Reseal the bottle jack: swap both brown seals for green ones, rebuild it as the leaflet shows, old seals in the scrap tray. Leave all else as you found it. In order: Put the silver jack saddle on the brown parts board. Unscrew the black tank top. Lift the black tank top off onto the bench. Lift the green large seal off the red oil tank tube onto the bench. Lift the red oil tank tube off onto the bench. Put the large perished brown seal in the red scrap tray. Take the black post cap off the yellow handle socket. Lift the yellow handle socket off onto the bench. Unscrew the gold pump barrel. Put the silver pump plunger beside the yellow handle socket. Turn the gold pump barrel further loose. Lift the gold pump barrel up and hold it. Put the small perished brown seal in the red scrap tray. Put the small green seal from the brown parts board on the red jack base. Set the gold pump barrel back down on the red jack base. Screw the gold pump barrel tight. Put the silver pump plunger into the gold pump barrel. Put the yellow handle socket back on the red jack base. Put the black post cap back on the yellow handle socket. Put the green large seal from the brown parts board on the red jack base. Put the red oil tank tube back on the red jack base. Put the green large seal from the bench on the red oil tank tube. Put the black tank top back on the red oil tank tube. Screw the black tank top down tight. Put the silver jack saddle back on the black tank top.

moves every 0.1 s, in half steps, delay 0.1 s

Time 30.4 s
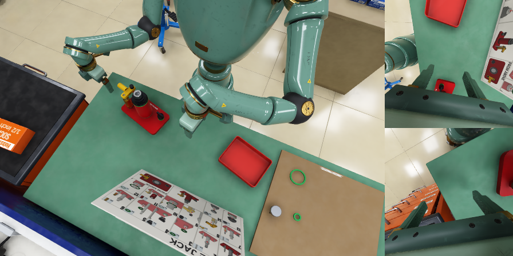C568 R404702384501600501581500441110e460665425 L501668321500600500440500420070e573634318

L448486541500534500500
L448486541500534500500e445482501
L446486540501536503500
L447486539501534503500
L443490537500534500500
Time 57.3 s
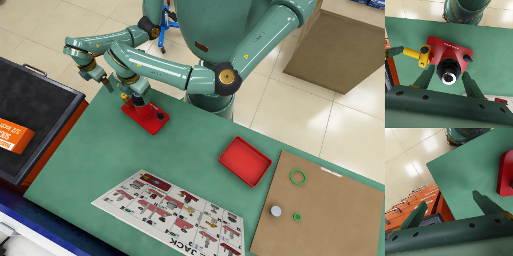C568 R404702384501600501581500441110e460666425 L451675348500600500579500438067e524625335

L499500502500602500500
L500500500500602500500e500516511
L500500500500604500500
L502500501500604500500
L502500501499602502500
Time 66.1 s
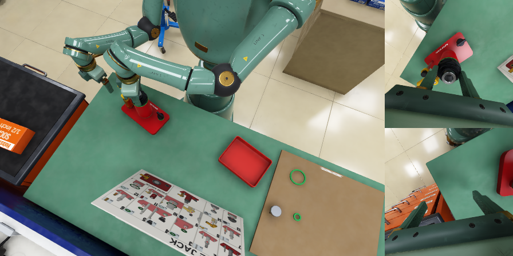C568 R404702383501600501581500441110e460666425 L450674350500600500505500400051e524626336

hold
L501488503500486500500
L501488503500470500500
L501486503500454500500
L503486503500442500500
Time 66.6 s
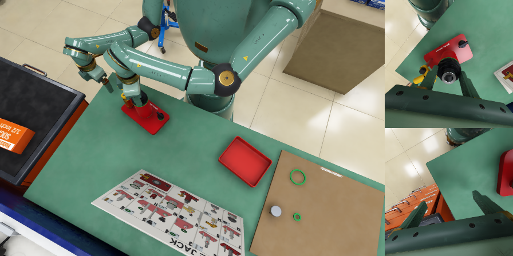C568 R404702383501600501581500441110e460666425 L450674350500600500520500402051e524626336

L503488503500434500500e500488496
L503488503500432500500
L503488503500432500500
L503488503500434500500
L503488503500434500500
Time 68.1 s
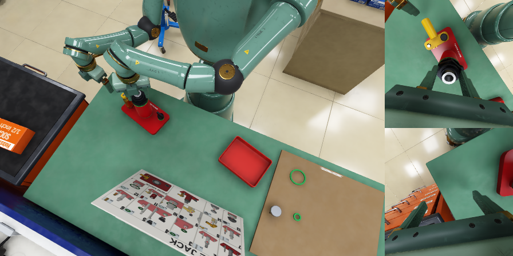C568 R404702383501600501581500441110e460665425 L454674347500600500598500520051e524619333

L501490503
L501492503
L501494503
L500498504
hold
hold
L501498503500500500516
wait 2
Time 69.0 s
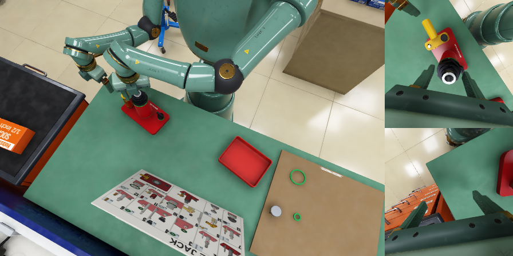C568 R404702384501600501581500441110e460665425 L453674347500600500598500520067e524619333

hold
hold
L502500501
hold
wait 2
L502500501500520500500
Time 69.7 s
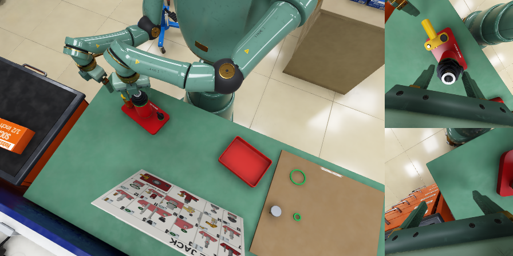C568 R404702384501600501581500441110e460665425 L454674347500600500598500520067e524619333

L502500501500544500500
L500498500500572500500
L500498500500592500500
L500500500500600500500
L502500501500602500500e501522507
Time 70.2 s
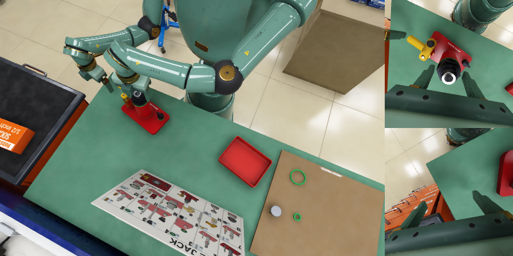C568 R404702384501600501581500441110e460665425 L452674347500600500593500464067e524620334

L501500503500602500500
L499500502500604500500
L500498500498604499500
L500498500498604499500
L501500503500602500500
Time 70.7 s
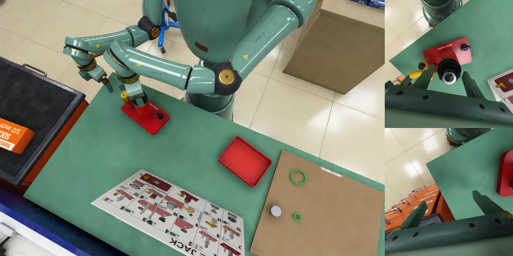C568 R404702384501600501581500441110e460665425 L450674350500600499526499404067e524625336

L502500501500602500500
L502498501500602500500
L500498500500604500500e501518509
L500500500500604500500
L500500500500602500500
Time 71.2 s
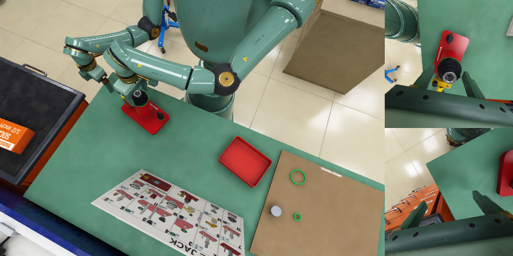C568 R404702384501600501581500441110e460666425 L451674353500600500438500422067e524628337

L502500501500602500500
L502500501500602500500
L500500500499602502500
L500500500499604502500
L500500500500604500500
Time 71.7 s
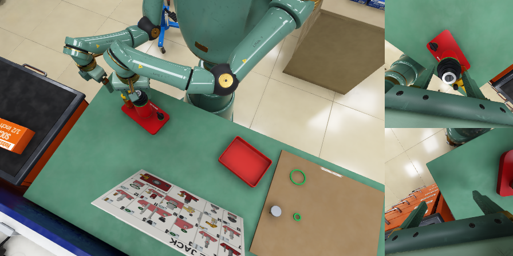C568 R404702384501600501581500441110e460666425 L454674354500600500400500503067e524631339

L502500501500604500500
L502500501500602500500e499512513
L500498500500602500500
L500500500500602500500
L502500501499602502500
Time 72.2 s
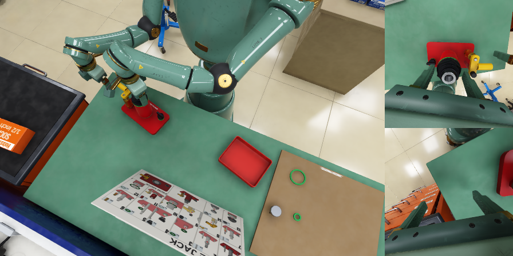C568 R404702384501600501581500441110e460665425 L456674352500600501443500582067e524633342

L502498501499604502500
L500498500500600500500
L500500500500582500500
L500500500500560500500e498510510
L500500500500532500500
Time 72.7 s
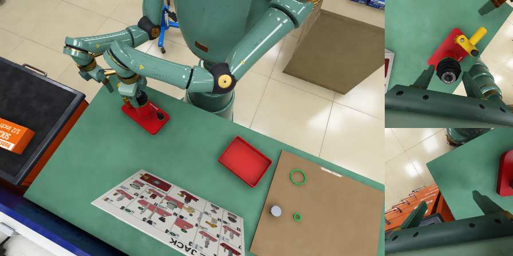C568 R404702384501600501581500441110e460665425 L457675349500600500523500597067e524635343

L501500503500512500500
hold
hold
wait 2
L500498500500498500491
hold
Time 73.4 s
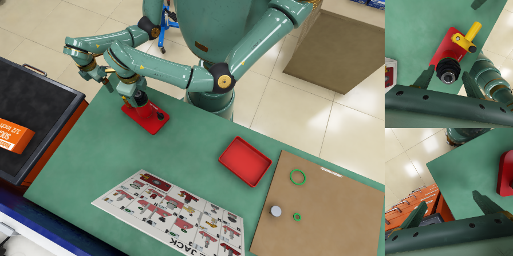C568 R404702384501600501581500441110e460665425 L457675349500600500532500595067e524636344

L500498500500500500500
hold
hold
hold
L502500501500500500491
L502500501500500500491
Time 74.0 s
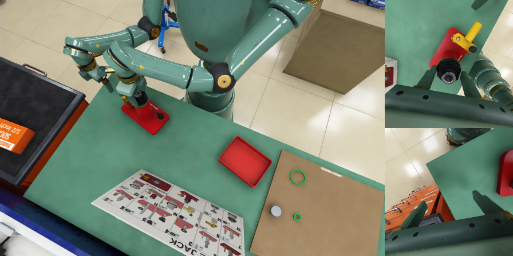C568 R404702384501600501581500441110e460665425 L457674349500600500532499595058e523636344

L502500501500500500491
hold
hold
L501500503500500500491
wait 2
L501500503500486500500
L501498503500468500500
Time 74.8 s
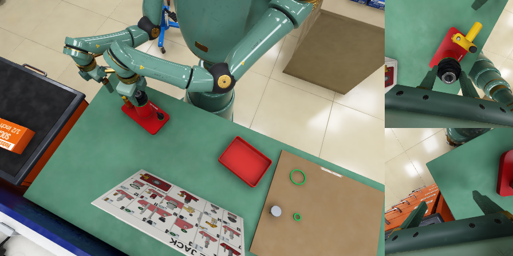C568 R404702383501600501581500441110e460665425 L457674349500600500531500595051e523636344

L501498503500450500500
L501498503500436500500
L501498503500428500500
L502496501500428500500
L502496501500428500500
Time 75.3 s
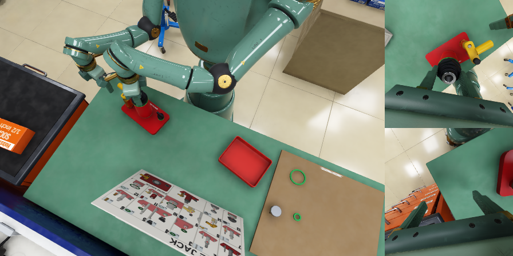C568 R404702383501600501581500441110e460665425 L457674351500600500479500598051e524635343

L502496501500428500500
L502494501500428500500
L502494501500428500500e502496496
L502494501500428500500
L502494501500428500500
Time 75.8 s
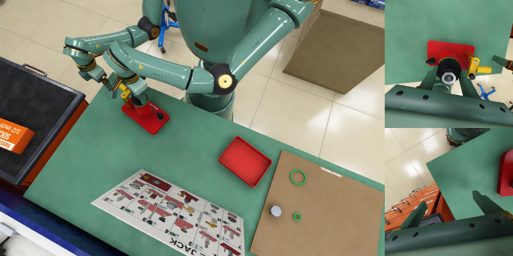C568 R404702384501600501581500441110e460666425 L456674353500600500424500565051e524633341

L502492501500428500500
L502492501500428500500
L502490501500428500500
L502490501500428500500
L501490503500428500500
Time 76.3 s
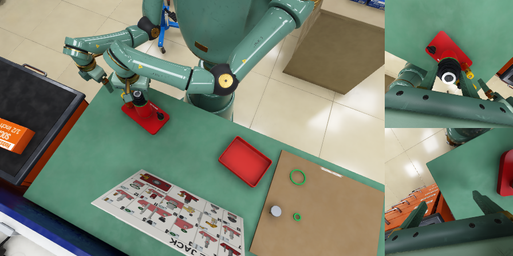C568 R404702383501600501581500441110e460666425 L454674354500600500400500506051e524631339

L501490503500428500500
L501488503500428500500e500492496
L503488503500430500500
L503488503500442500500
L503488503500458500500
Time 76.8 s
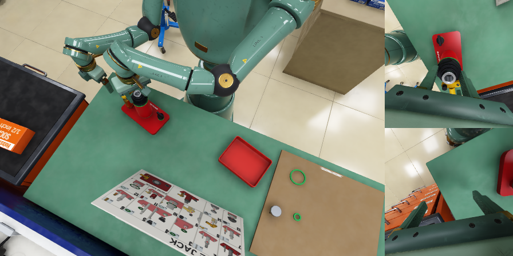C568 R404702383501600501581500441110e460666425 L451674353500600500417500445051e524630338

L503488503500478500500
hold
hold
L503488503500486500500
L503488503500470500500
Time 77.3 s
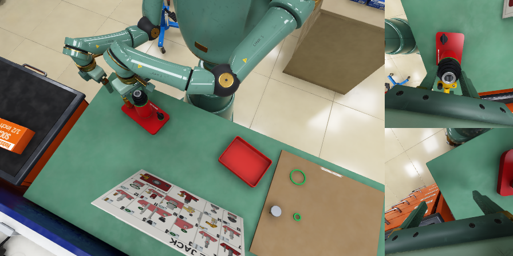C568 R404702383501600501581500441110e460666425 L451674353500600500426500433051e524629338

L503488503500452500500
L503488503500438500500
L503488503500430500500
L502488501500428500500
L502488501500428500500
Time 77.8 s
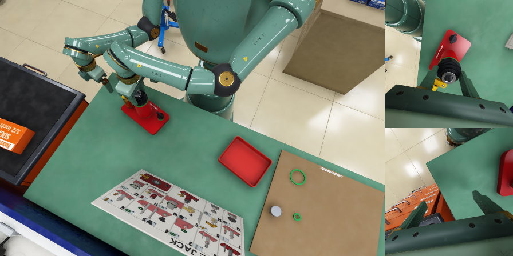C568 R404702383501600501581500441110e460666425 L450674352500600500469500405051e524627336

L502488501500428500500e499488497
L501488503500428500500
L501488503500428500500
L503488503500428500500
L504488502500428500500
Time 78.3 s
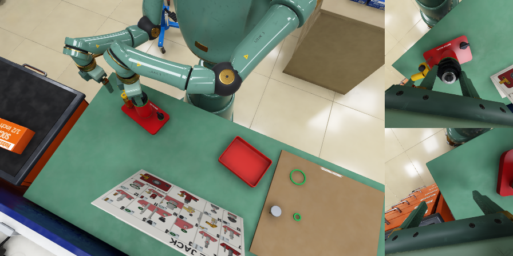C568 R404702383501600501581500441110e460665425 L450674349500600500533500406051e524624335

L501488503500428500500
L501488503500428500500
L501488503500428500500
L501488503500428500500
L501488503500428500500
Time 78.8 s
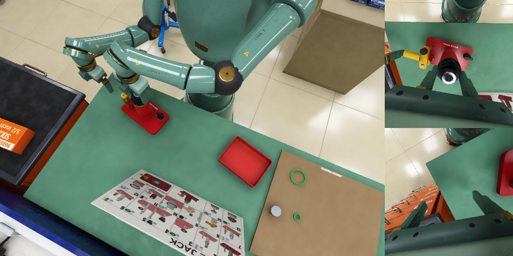C568 R404702383501600501581500441110e460665425 L451674347500600500584500445051e524621334

L501488503500428500500e498488495
L501488503500428500500
L501488503500432500500
L501488503500444500500
L501488503500458500500
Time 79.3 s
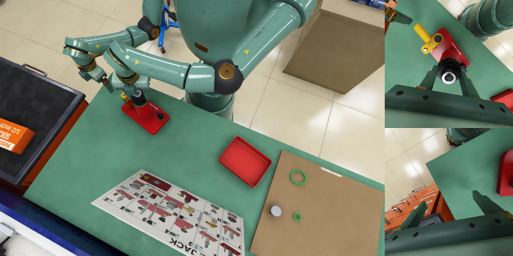C568 R404702383501600501581500441110e460666425 L453674347500600500600500505051e524618333

L501488503500476500500
hold
hold
L501490503
L501492503
L501494503
L501498503
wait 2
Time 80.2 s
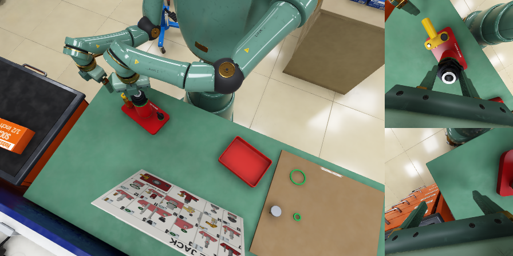C568 R404702383501600501581500441110e460666425 L454674347500600500598500520051e523617333

L501498503500500500516
hold
hold
hold
hold
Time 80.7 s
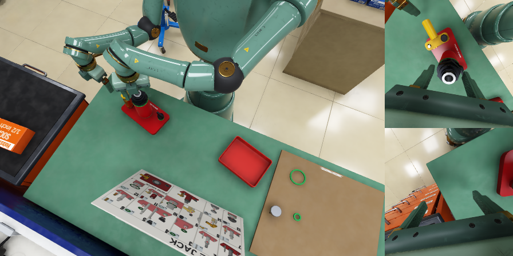C568 R404702384501600501581500441110e460666425 L453674347500600500598500520067e523617333

L503500499
hold
hold
hold
L500500500500520500500
L499500502500546500500
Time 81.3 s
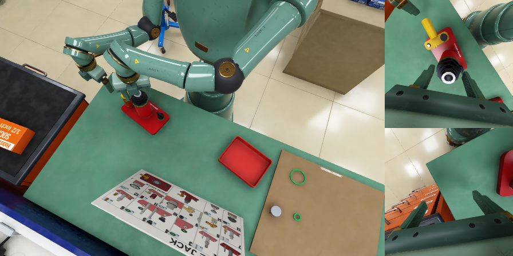C568 R404702384501600501581500441110e460666425 L454674347500600500598500519067e523617333

L499500502500572500500
L500498500500590500500
L502498501500600500500
L502500501500604500500e503522508
L502500501500604500500
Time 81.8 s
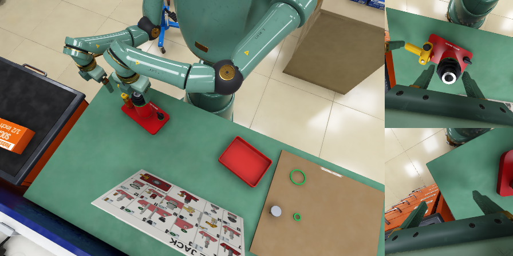C568 R404702384501600501581500441110e460666425 L451674348500600500585500448067e524620333

L499498502500602500500
L499498502500602500500
L502500501500604500500
L502500501500604500500
L502498501499602502500
